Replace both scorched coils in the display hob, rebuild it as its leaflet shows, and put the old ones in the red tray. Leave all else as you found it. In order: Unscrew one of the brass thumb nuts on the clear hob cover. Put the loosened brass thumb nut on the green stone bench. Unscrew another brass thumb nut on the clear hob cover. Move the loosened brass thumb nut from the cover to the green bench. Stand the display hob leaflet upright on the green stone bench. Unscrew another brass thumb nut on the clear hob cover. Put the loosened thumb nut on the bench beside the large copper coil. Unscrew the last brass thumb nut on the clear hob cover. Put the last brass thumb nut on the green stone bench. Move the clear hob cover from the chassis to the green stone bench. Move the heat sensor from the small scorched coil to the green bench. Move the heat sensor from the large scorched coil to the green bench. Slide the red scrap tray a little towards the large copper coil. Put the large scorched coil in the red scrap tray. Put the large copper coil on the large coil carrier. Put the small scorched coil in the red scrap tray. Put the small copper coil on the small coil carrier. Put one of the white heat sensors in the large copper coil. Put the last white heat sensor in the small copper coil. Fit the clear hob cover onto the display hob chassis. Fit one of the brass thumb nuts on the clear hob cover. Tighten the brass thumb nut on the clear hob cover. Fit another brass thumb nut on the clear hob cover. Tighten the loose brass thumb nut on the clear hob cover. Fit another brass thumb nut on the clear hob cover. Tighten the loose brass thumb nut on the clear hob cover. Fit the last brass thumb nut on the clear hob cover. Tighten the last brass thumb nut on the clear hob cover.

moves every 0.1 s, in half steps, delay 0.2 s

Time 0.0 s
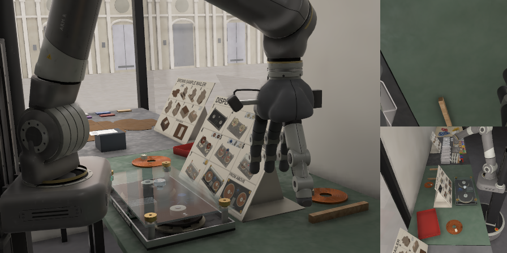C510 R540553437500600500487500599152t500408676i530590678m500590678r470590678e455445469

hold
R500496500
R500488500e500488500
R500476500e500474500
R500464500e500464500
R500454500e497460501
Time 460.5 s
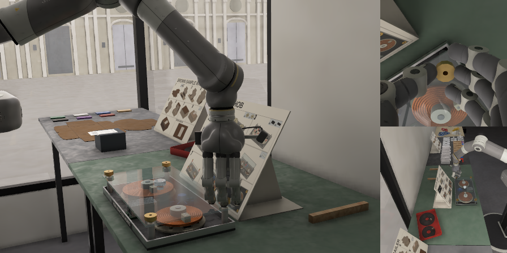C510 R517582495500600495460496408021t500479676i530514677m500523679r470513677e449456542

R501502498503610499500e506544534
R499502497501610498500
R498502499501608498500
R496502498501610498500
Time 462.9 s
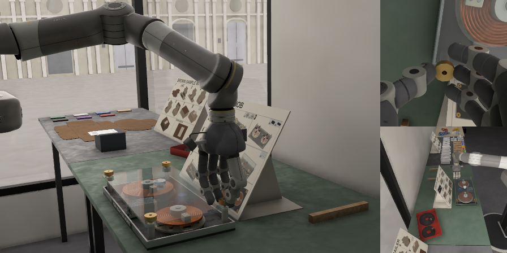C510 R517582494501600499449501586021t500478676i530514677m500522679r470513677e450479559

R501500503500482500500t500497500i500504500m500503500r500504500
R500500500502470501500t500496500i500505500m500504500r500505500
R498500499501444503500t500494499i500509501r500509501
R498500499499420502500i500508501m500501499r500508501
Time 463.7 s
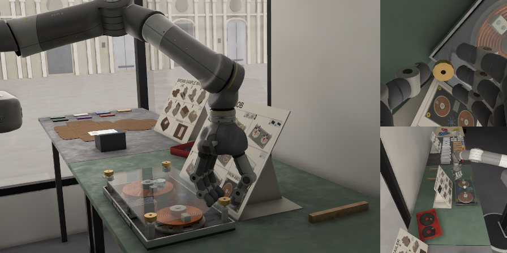C510 R517582494500600500404500528033t500470676i530525678m500527678r470525678e450469552

R500500500500392500500
R500500500500392500500
R500498500500392500500
R500498500500392500500
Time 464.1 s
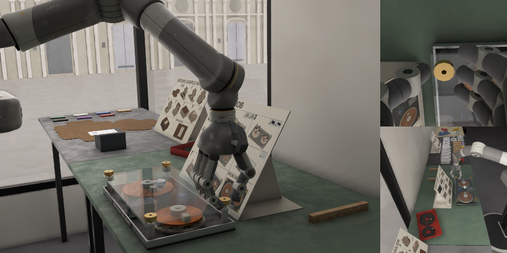C510 R517582494500600499415500447032t500471676i530526678m500527678r470526678e450460544

R500500500499392502500
R500500500499392502500
R500498500500392500500
R498498499502392501500
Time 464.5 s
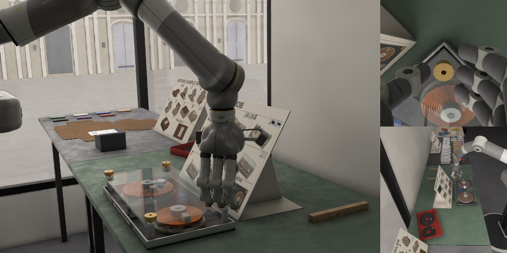C510 R517582494500600499483499402032t500471676i530526678m500527678r470526678e449454535

R498500499502392501500
R500500500500392500500e496484462
R500500500499392502500
R499500502499394502500
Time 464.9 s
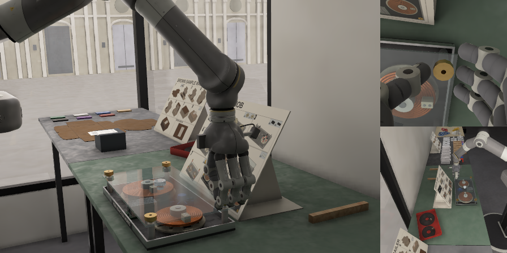C510 R517582494500600500562499422032t500471676i530526678m500527678r470526678e448449526

R500500500500392500500
R498500499502392501500
R501498498502392501500
R500498500500392500500
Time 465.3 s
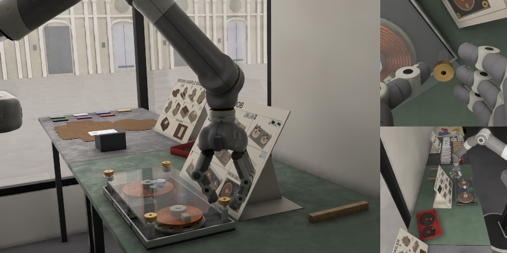C510 R517582494500600499600500494032t500471676i530526678m500527678r470526678e447446516

R500500500499394502500
R500500500499392502500
R500500500500392500500
R500500500500392500500
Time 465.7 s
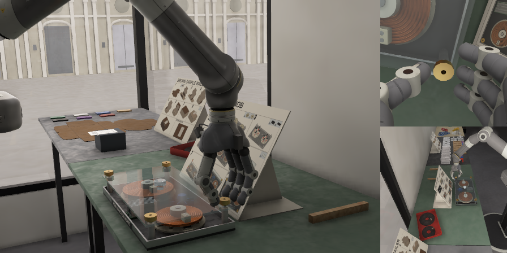C510 R517582494500600499571501570032t500471676i530526678m500527678r470526678e446446507

R500500500500392500500
R500500500501392503500
R498502499501392503500
R500502500500392500500
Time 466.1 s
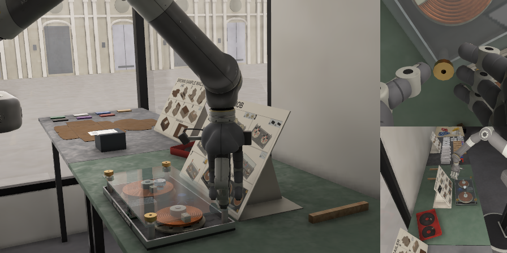C510 R517582494500600499495501600032t500471676i530526678m500527678r470526678e444446498

R500500500500392500500
R500500500500400500500
R500500500500440500500
R500500500500480500500
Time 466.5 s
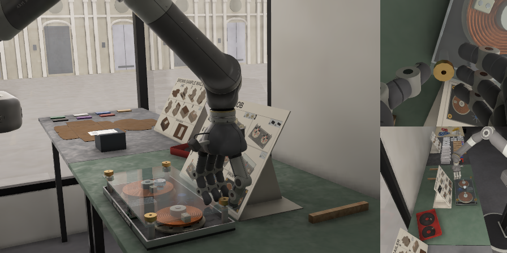C510 R517582494500600499423500563032t500471676i530526678m500527678r470526678e443448490

hold
R499500502
Rt500504500i500495500m500496500r500495500
Rt500505500i500494500m500490500r500494500
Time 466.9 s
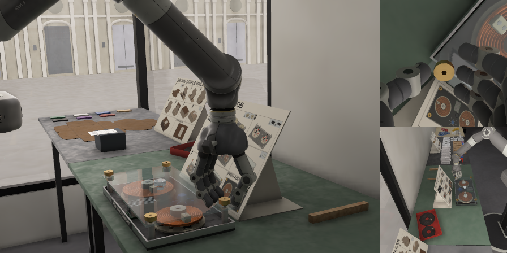C510 R517582494500600499412500548032t500471676i530526678m500527678r470526678e443448489

Rt500505500i500494500m500495500r500494500
Rt500505500i500494500m500501500r500494500
Rt500503499i500498499m500497499r500498499
Rt500509497i500496498m500492498r500496498
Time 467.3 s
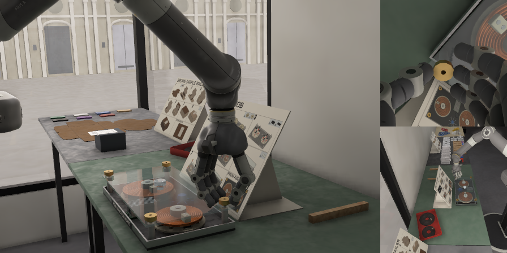C510 R517582494500600499413501549024t500475676i530520678m500523678r470519678e443448489

Rt500512495i500496497m500490497r500496497
Rt500507497i500499499m500493498r500499499
R500500500500508500500t500507498i500499500m500492498r500499500
R499500502500548500500
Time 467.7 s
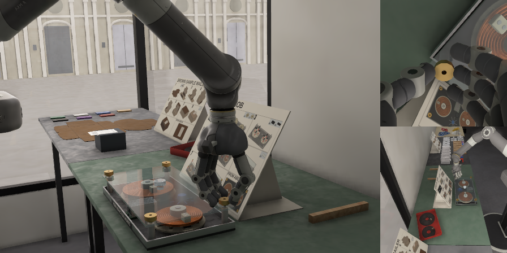C510 R517582494500600499413501549022t500477675i530516676m500523678r470515676e443448489

R499500502500590500500
R499500502500606500500t500508497i500499500r500499500
R499500502501610498500t500510497i500498500m500491498r500498500
R499500502501610498500t500512496i500497499m500490497r500497499e507492546
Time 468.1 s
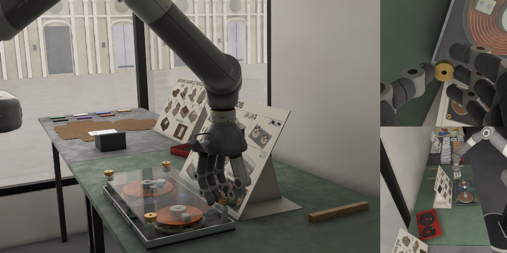C510 R517582494500600499453500588022t500477675i530515676m500522678r470515676e444447494

R499500502500610500500t500514495i500497499m500489497r500497499
R501500503500610500500t500515494i500497499m500487496r500497499
R501500503500610500500t500516493i500497499m500486495r500497499
R501500503500610500500
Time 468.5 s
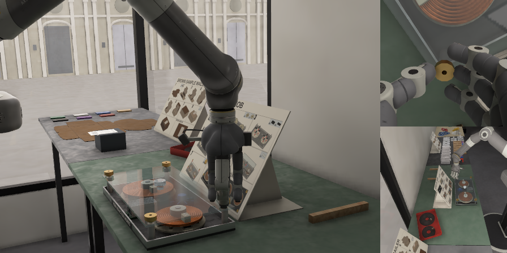C510 R517582494500600500545500589021t500478675i530512675m500523679r470512675e445446503

R501500503498610499500t500517493i500498499m500485495r500498499
R501500503498610499500t500516494
R504500502500608500500
R504500502500608500500
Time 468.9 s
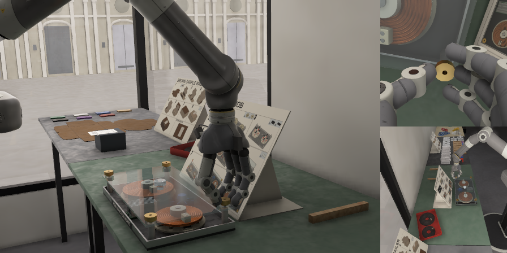C510 R516582494500600499594500535021t500479675i530510675m500523678r470510675e446446513

R504500502500610500500
R502500501499610497500
R503500499498610499500
R503500499500608500500
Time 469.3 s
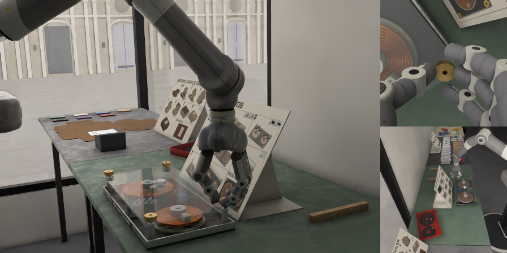C510 R516582494500600500588500452021t500479675i530510674m500523678r470510674e448448522

R503500499500610500500
R502500496498610499500
R502500496498610499500
R502500496500608500500
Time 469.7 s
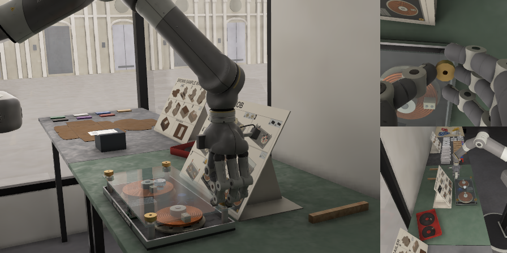C510 R517582494500600500522500403021t500479675i530510674m500523679r470510674e449452532

R500500496501610498500i500499500m500483494r500499500
R500502496498610499500
R499500497498610499500
R497502496500610500500
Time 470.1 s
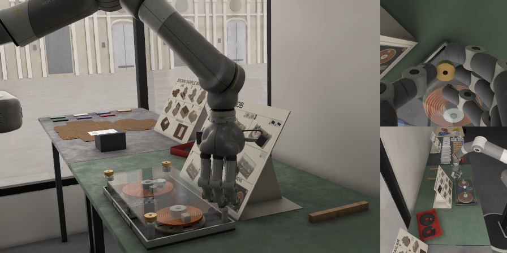C510 R517582494500600500442500419021t500479675i530509674m500523679r470509674e450458541

R497502496500608500500
R496500498500610500500
R496500498500610500500
R496502498500610500500t500514495m500483495
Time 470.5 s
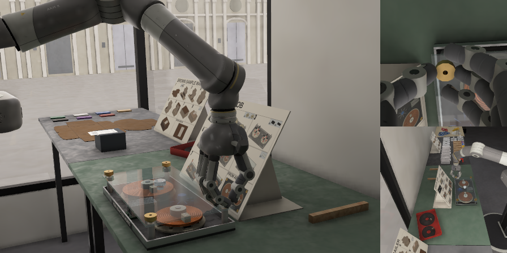C510 R517582494500600500400500490020t500479675i530509674m500523679r470509674e450466550

R496502500500610500500
R496500500500608500500e497546534
R497502501500600500500
R497502501500564500500
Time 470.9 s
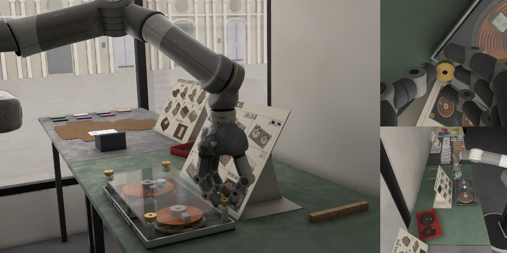C510 R517582494500600500427501568021t500479675i530509674m500523679r470509674e450475556

R496500503500522500500t500513495i500501501m500484495r500501501
hold
R499502502
Rt500512495m500485495
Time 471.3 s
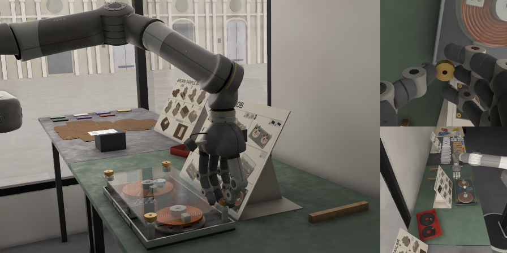C510 R517582494500600499449501586021t500479675i530510675m500523679r470510675e450479559

Rt500510497m500488496
Rt500504499m500495499
R498500504t500499500i500501500m500501500r500501500
R499500502500496500500t500498500i500502500m500502500r500502500
R499500502500492500500t500498499i500504500m500503500r500504500
R499500502500484500500t500497499i500505500m500504500r500505500
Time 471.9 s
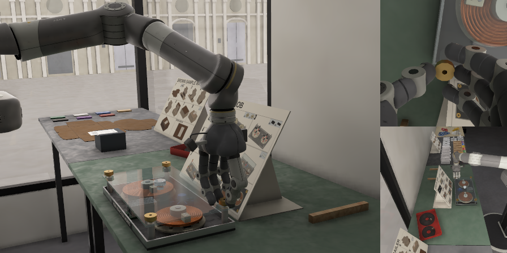C510 R517582494500600499449501586024t500477676i530510675m500524679r470510675e450479559

R498500499500472500500t500494500i500511502r500512502
R498500499499446502500t500494500i500511502m500501499r500511502
R498500499499420502500t500498500i500509502r500509502
R500500500502404501500i500506501r500505501
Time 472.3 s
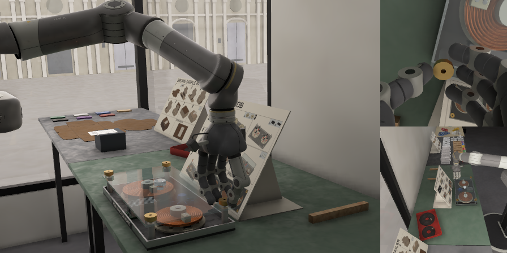C510 R517582494500600499434501575032t500472676i530519676m500528679r470519676e450476557

R501500498500396500500r500503501
R500498500500394500500
R499498502499392502500
R500498500500392500500r500501500
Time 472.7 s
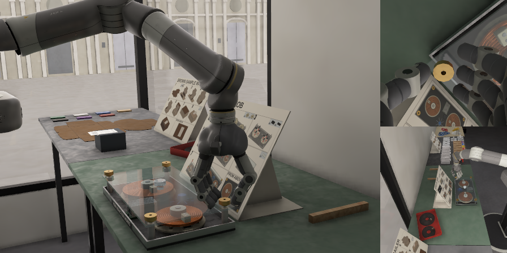C510 R517583494500600499400500510033t500471676i530526678m500527678r470525678e450467551

R500498500500392500500
R500498500500392500500
R500500500500392500500
R500500500499392502500
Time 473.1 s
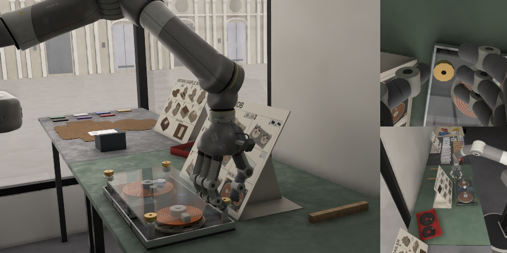C510 R517582494500600499434500425033t500471676i530526678m500527678r470526678e450459542

R500498500499392502500
R500498500502392501500
R498500499502392501500
R501500498500392500500
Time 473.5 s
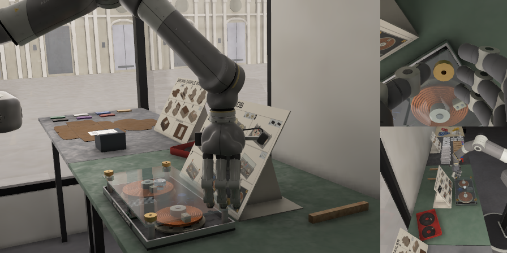C510 R517582494500600499502499400033t500471676i530526678m500527678r470527678e449452533

R500498500500392500500e495484464
R499498502499392502500
R499500502499392502500
R501500498500392500500
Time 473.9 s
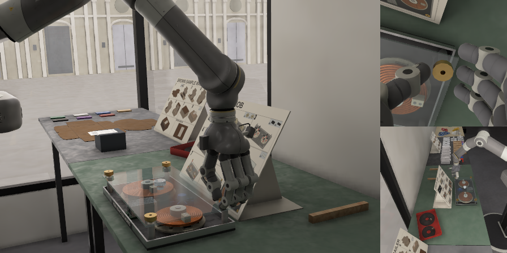C510 R517582494500600499576499435033t500471676i530526678m500527678r470527678e448449524

R499500497502392501500
R500498500502392501500
R500498500500392500500
R500500500499394502500
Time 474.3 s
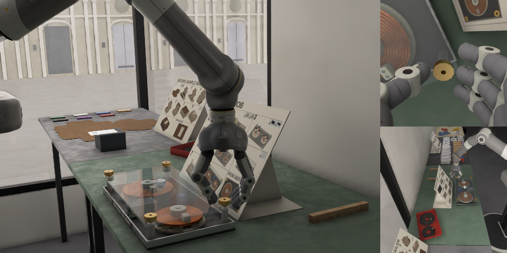C510 R517582494500600500599500513033t500471676i530526678m500527678r470527678e447446514

R500500500499394502500
R500500500500392500500
R498500499500392500500
R498500499500392500500
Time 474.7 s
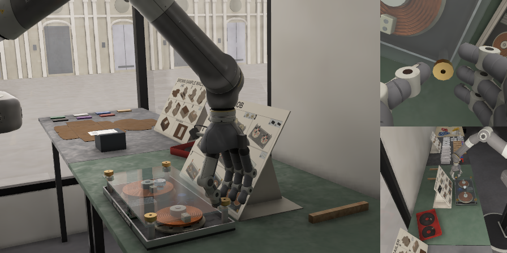C510 R517582494500600499557501582033t500471676i530526678m500527678r470527678e445445505

R499500502501392503500
R500500500499392502500
R500500500500392500500
R500500500502392501500
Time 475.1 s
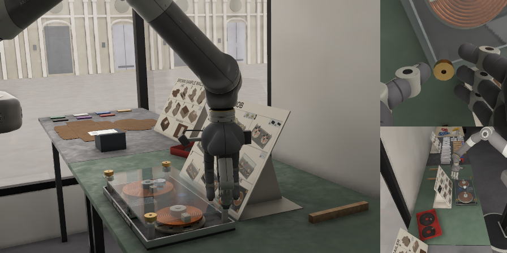C510 R517582494500600499466501594033t500471676i530526678m500527678r470527678e444446496

R500502500500398500500
R500502500500434500500
R499500502
R500500500500498500500
